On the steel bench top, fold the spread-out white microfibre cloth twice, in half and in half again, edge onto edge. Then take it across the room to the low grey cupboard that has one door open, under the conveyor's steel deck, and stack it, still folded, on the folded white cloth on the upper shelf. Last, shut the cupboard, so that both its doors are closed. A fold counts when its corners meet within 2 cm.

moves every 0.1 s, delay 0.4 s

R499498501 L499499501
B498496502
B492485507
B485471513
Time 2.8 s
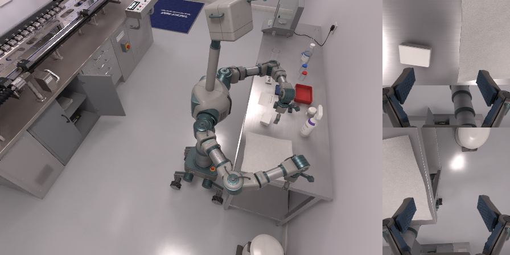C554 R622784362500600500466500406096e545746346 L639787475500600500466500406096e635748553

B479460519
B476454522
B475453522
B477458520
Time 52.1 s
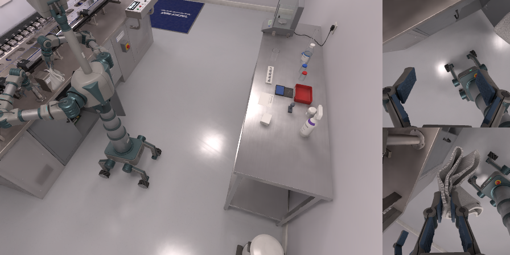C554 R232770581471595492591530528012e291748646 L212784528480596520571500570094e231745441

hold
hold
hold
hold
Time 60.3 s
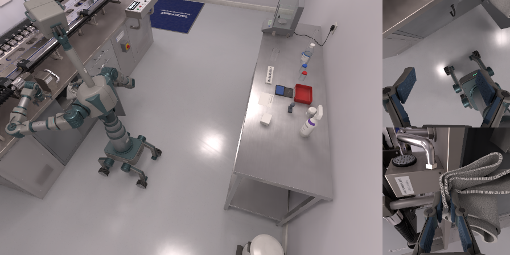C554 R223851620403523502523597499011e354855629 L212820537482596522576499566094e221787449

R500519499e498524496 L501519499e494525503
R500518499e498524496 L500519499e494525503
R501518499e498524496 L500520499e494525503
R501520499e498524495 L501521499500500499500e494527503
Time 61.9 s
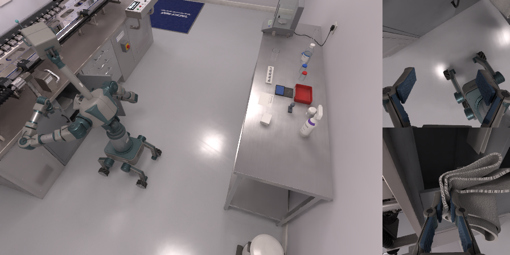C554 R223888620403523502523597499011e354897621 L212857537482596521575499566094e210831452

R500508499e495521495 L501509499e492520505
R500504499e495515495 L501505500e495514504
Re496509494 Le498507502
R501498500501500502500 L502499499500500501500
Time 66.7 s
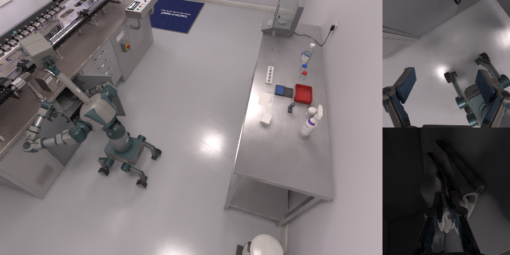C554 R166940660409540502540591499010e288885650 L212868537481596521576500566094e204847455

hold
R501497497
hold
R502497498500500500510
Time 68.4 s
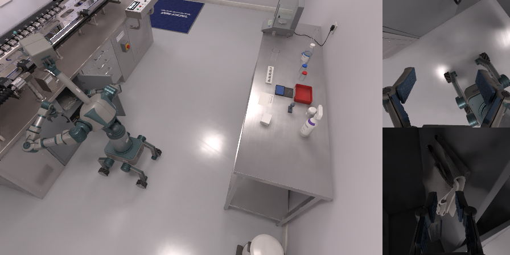C554 R181937658409542502542591500030e309893651 L212868537481596521576500566094e204847455

R532468471500493495500
R532468471500493494500
R524476477500494495500
R512489488
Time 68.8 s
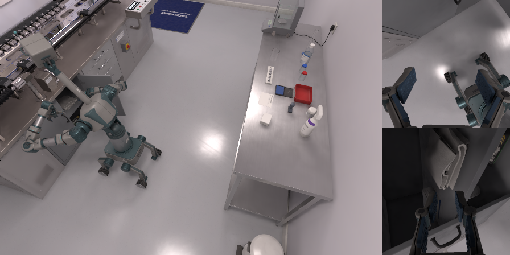C554 R197924646412548494548588504030e323887657 L212868537481596521576500566094e204847455

R503497496
hold
hold
R494507508500504505500
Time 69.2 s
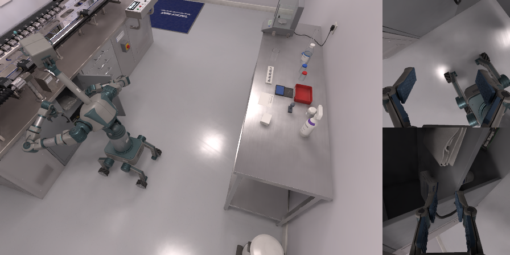C554 R209914636417554487553584509030e332877662 L212868537481596521576500566094e204847455

R487517517500508509500
R485521519500509510500
R485520519500509510500
R486520519500509510500
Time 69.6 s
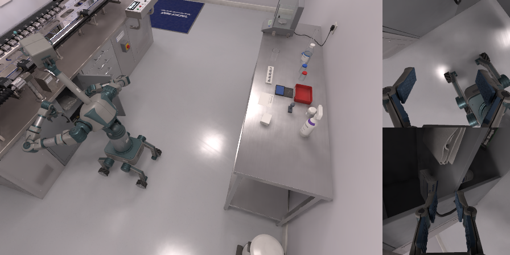C554 R209914636416553487552585509030e332876663 L212868537481596521575500566094e204847455

R485520520500510510500
R485521520501510510500
R486521519501510510500
R486521519500510510500
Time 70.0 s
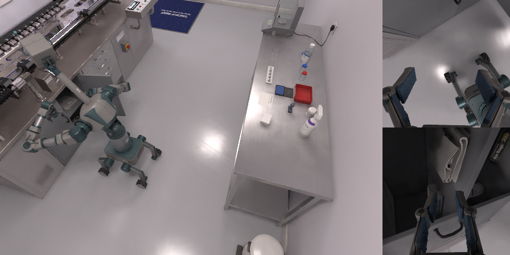C554 R202923645408540498540592502030e332890654 L212868537481596521575500566094e204847455

R487519518500509510500
R492511510501506506500
hold
hold
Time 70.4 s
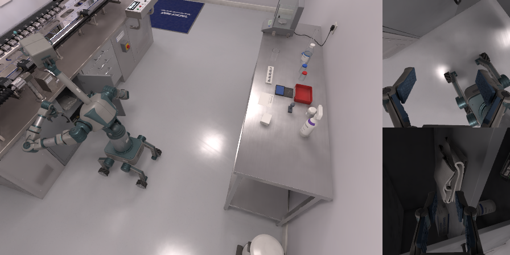C554 R195933655404526511526597498030e327904641 L212868537481596521575500566094e204847455

hold
R496499485
R492499471
R490498465
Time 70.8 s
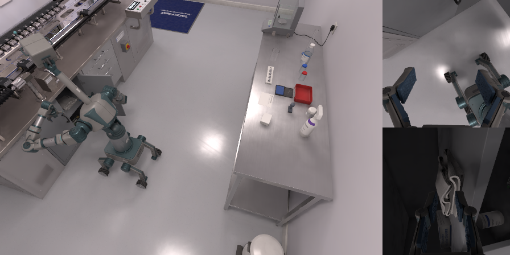C554 R192937659403519518519598497030e322911632 L212868537481596521576501566094e204847455

R490497467
R494498480
hold
hold
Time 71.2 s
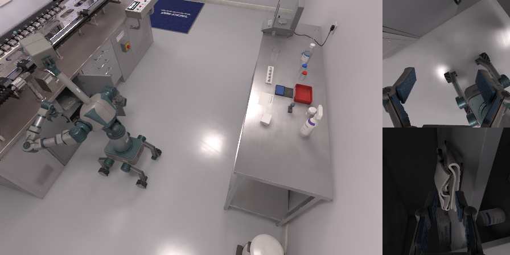C554 R189938651404519518519598496030e321914626 L212868537481596521575500566094e204847455

R501498499
R501498502500500501495
R503500516500495503500
R503502531500490505496
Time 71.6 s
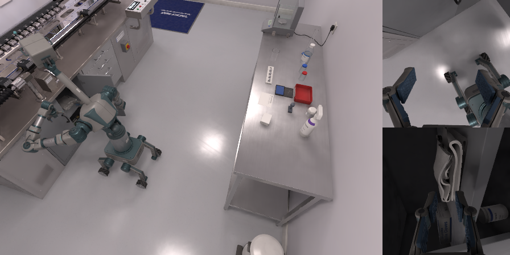C554 R187938644404519518519598497030e319918618 L212868537481596521576500566094e204847455

R498502538500489505500
R494502535500490503500
R496499521e481479523
R500498507500498500500
R501498499
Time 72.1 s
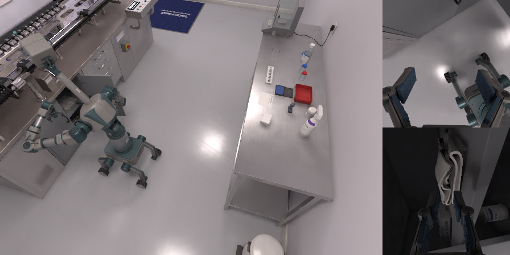C554 R187938650402515511515599498024e319912630 L212868537481596522575500566094e204847455

hold
hold
hold
R500497499
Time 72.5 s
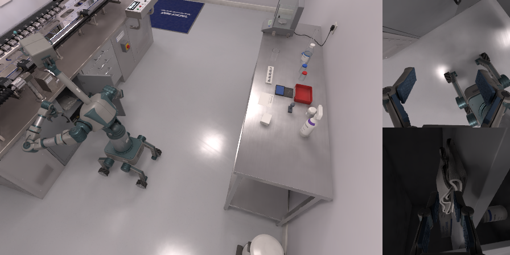C554 R186940660401512502512599499024e313902643 L212868537481596521576501566094e204847455

hold
R500497499
hold
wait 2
R495498499
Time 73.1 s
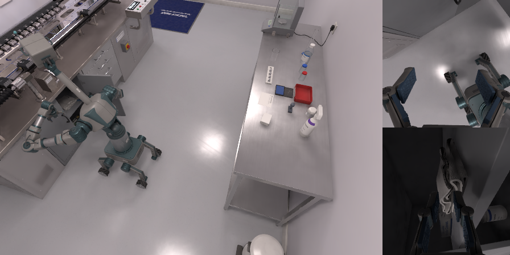C554 R185939660401512502512599499024e313902643 L212868537481596521576500566094e204847455

R490497499501500501500
R488497499
R488498500
R488498500
R489497500501500500485
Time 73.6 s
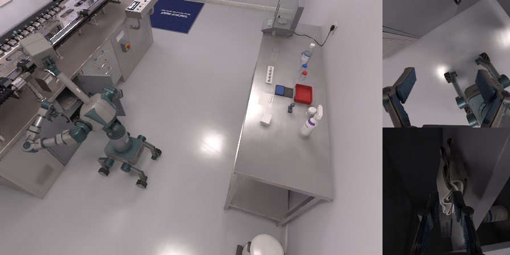C554 R184939660401512502512599499024e312902643 L212868537481596521575501566094e204847455

R494498500
R499499499500500499476
hold
R501498499
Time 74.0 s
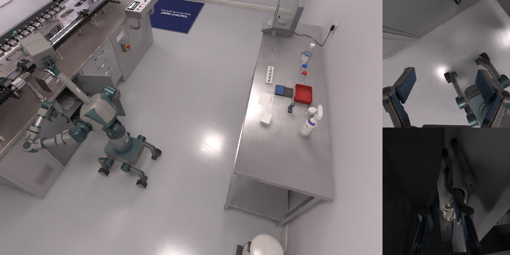C554 R178939660401511502511599500024e305901642 L212868537481596521575501566094e204847455

hold
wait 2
R492481494500500501500
R484464489500500502500
R481457487500500502500
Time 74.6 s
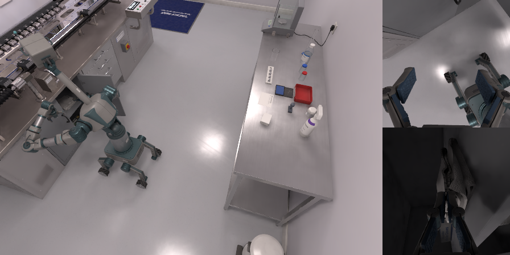C554 R177940660401512502512599500003e303901641 L212868537481596521576500566094e204847455

R482458487500500503500
R480459487500500503500
R479460486500500503500
R480460485
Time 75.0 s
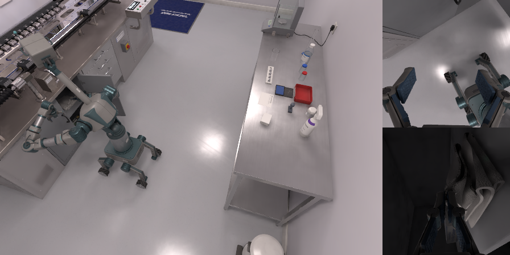C554 R172930657401510502510599500003e303900642 L212868537481596521575500566094e204847455

R483460484500500502500
R493461485501500503500
R504464485
R513468484500500502500
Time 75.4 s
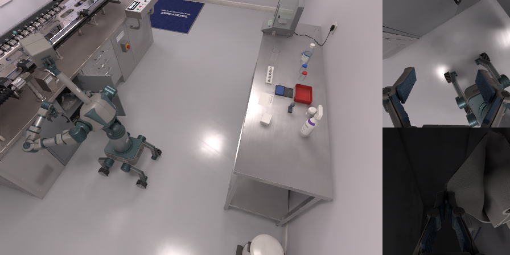C554 R163913652400506502506600500003e298898642 L212868537481596521575500566094e204847455

R520474484
R526484485e520507501
R531491485
R533496485
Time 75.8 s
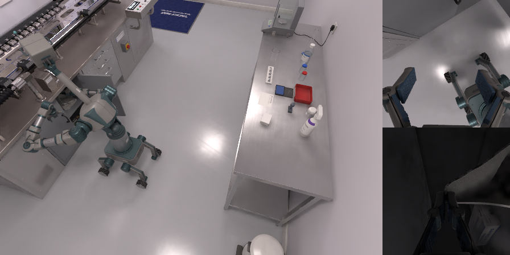C554 R162897645400504502504600501003e296898642 L212868537481596521576500566094e204847455

R533497485500500500500
R533497484
R531497485500500499500
R519498491
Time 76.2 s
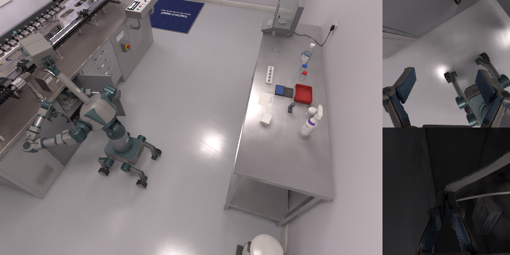C554 R174892638400504502504600500003e306901642 L212868537481596521576500566094e204847455

hold
hold
hold
hold
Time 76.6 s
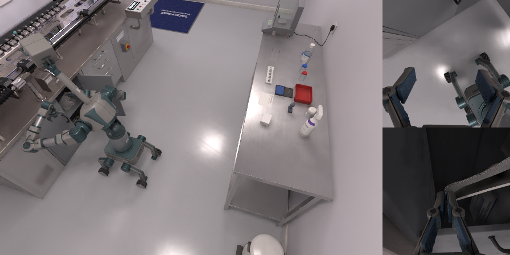C554 R187891632400505502505600500003e319905640 L212868537481596521576500566094e204847455

R501499499
R501500500
hold
hold
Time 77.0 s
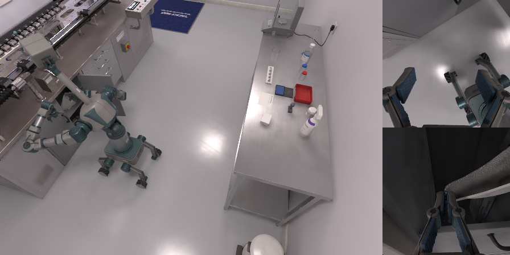C554 R188891632400505502505600500003e320906639 L212868537481596521575500566094e204847455

hold
hold
hold
hold
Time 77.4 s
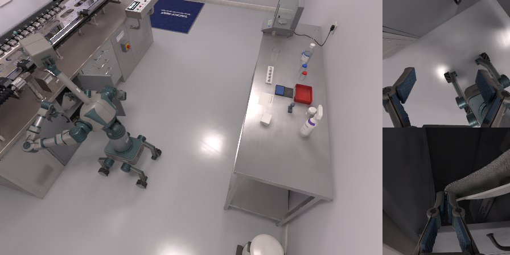C554 R188892632400505502505600500003e321906639 L212868537481596521576500566094e204847455

hold
hold
hold
R516496494
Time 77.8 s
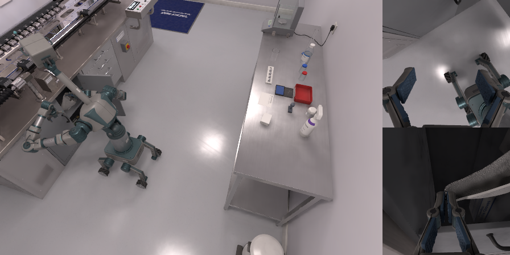C554 R188892632400505502505600500003e321906639 L212868537481596521576500566094e204847455

R530495490500500499500
R535494488500499499500e529497503
R534493489500499498500e528494503
R534491489500500498500e527494502
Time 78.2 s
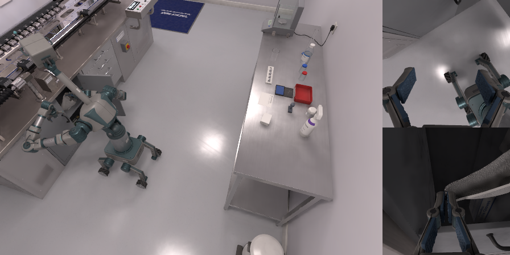C554 R189891632400505502505600500003e320906639 L212868537481596521576500566094e204847455

R532486489500500498500
R526479491499500495500
R520470493500500493500
R516466493500500492500
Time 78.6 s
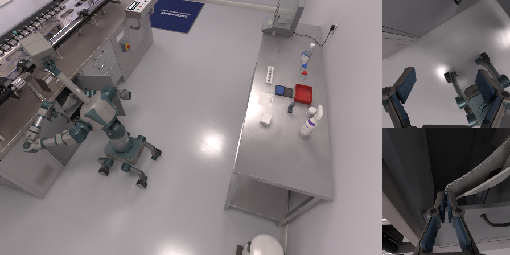C554 R202890627400508501508600500003e333905640 L212868537481596521576500566094e204847455

R514468493500500493500
R509479496500500496500
hold
R500497499
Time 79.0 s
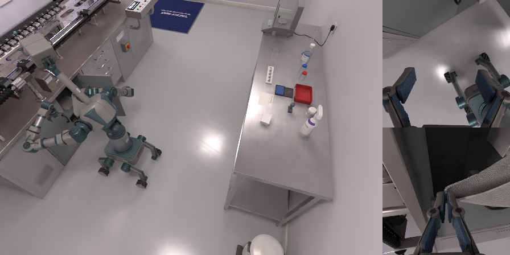C554 R214880623401516501516599500003e341899645 L212868537481596521575500566094e204847455

R500498499
hold
hold
R501497499 L501497499
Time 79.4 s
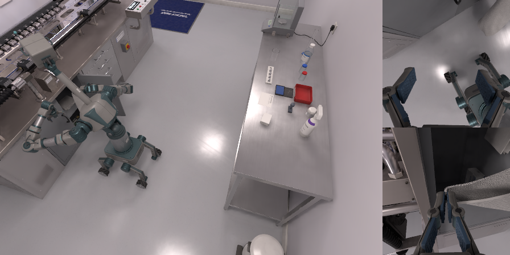C554 R217874622402521502521598499003e338893651 L212868537481596521576500566094e204847455

R501493499e497499498 L501494499e502499499
R501489499e496500493 L501490499e503494499
R501485499e496500490 L501486499e505489498
R501483499e496497489 L501483499501500501500e506486497
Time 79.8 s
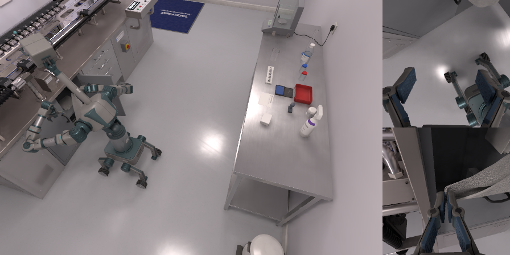C554 R217874622402521501521598499003e338893650 L212868537481596521576500566094e204847455

R501480499501500500500e497493489 L501480499e507482497
R501476499e496490489 L501477499e507479498
R501473499500500500500e495488490 L501474499e507476498
R501473499e494486492 L501473499e507475498
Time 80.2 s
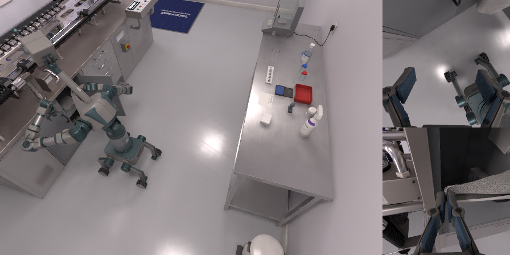C554 R217869622402521501521598499003e338893648 L212863537481596522575500566094e205844455

R501475498e495485493 L501475499e507476498
R500478498e497485493 L501478499e507478498
R501479499e498485493 L501479499e507479498
R501478499e498484493 L500478499e507479498
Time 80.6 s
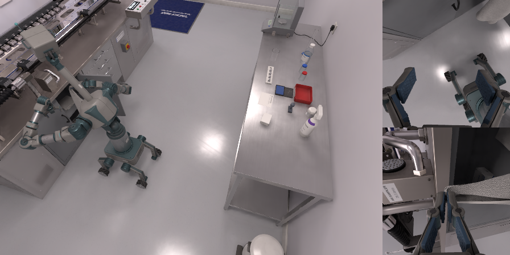C554 R217858622402520502520598500003e337888644 L212853537480595522575501566094e208834454

R501478499e498483493 L501478499e507478498
R501478499e498483494 L501478499e507478498
R501479499e498483494 L501479499e506479498
R500478499e498483494 L500478499e506479499
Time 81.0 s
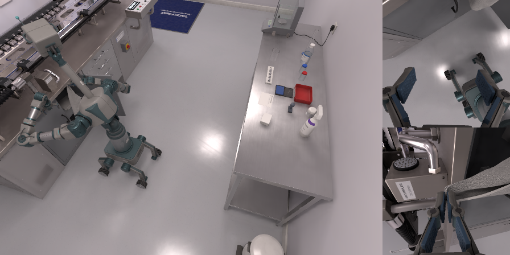C554 R218848622402520502520598500003e336881640 L212843537480595522576501566094e211823453

R500479499e498482494 L500479499e506479499
R501477499e498482494 L501478499e506478499
R501478499e499482494 L501478498e506478499
R501478499e498481495 L501478499e506478499
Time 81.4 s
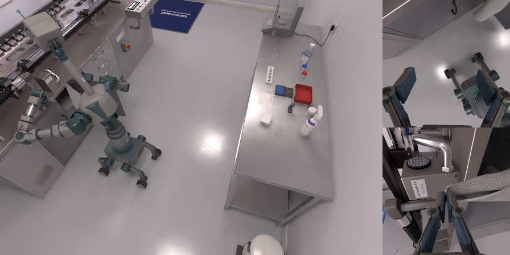C554 R218839622402521502521598500003e336874638 L212834537480595522576501566094e214813452

R501479499e498482495 L501479499e505479500
R500479499e498483495 L500479499e505479500
R500480499e498483494 L500480499e505480500
R501479499e498482495 L501479499500500500500e505479500
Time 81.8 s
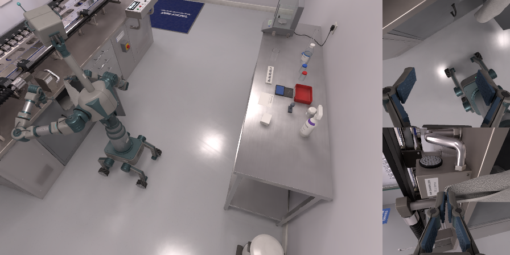C554 R218831622402520502520598500003e335865635 L212826537480595522576501566094e217802451

R501479499e498482495 L501479499e504479500
R501480499e498482495 L501480499e504480500
R501479499e498482495 L501480499e504480500
R501478499e497482495 L501479499e504480501
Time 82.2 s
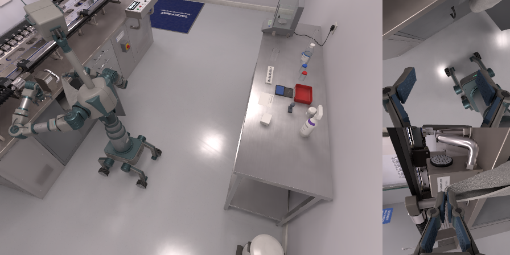C554 R217822622402520502520598500003e335858633 L212816537480595522576501566094e219793451

R501480499e498482495 L501480499e504480500
R501481499500500499500e498482495 L500481499e503481500
R500479499e497482495 L500479499e503480501
R500479499e497482495 L501479499e503480501
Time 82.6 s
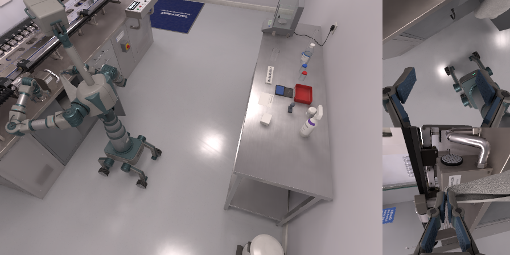C554 R217813622402520502520598500003e335850630 L212808537480596522575501566094e221783451

R501480499e498482494 L501480499e503480501
R501478499e498482494 L501479499500500499500e502479501
R501478499e497482494 L501479499e502479501
R501480499e498483493 L501480499e502481501
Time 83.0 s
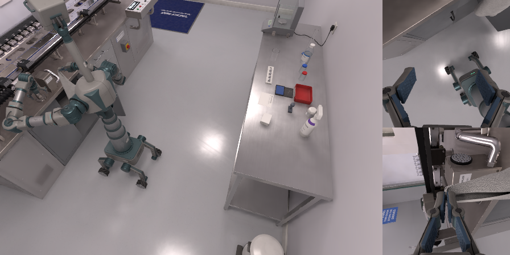C554 R217805622402521502521598500003e335842628 L212799537480595522575501566094e223774450

R501482499e498483493 L501481499e502481501
R500483499e499484492 L501483499e502482500
R501486499e499486492 L501486499e502485500
R501489499e498491493 L500489499e501490501
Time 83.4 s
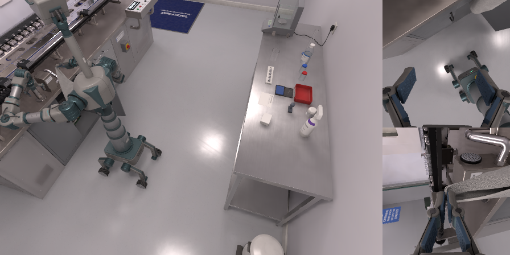C554 R217796622402521502521598500003e334834626 L212791537481596522575500566094e224765450

R501493499e496497493 L500494499e500495501
R500497499e495500495
Re496501498
hold
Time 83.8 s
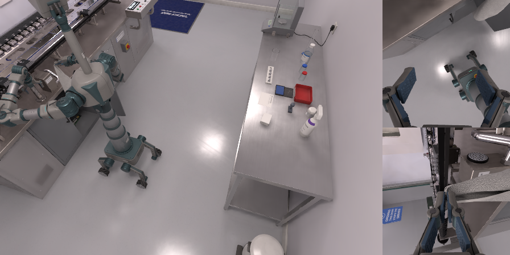C554 R217790622402521502521598500003e335827622 L212784537481596522575500566094e225757450

R502497499500499500500
hold
hold
hold
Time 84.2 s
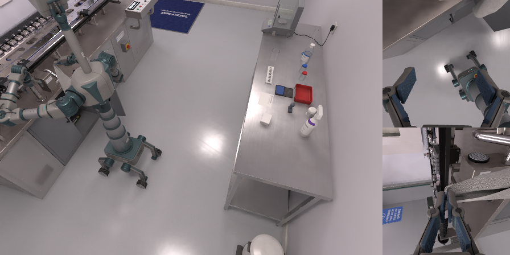C554 R217790622402521502521598500003e334827620 L212784537481596522575500566094e225756450

hold
hold
hold
hold
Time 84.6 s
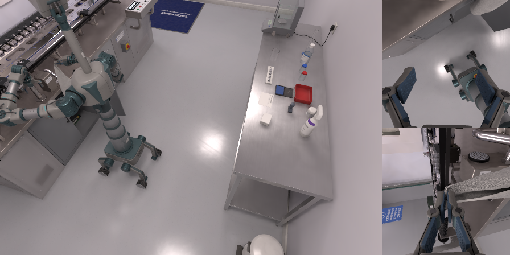C554 R217789622402521501521598500003e334826621 L212784537481596522575500566094e225756450

hold
hold
hold
hold
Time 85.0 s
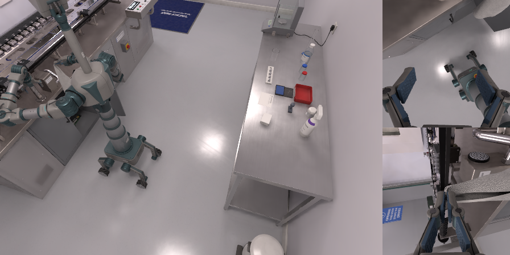C554 R217789622402521501521598500003e334826621 L212784537481596522575500566094e225756450

hold
hold
hold
hold
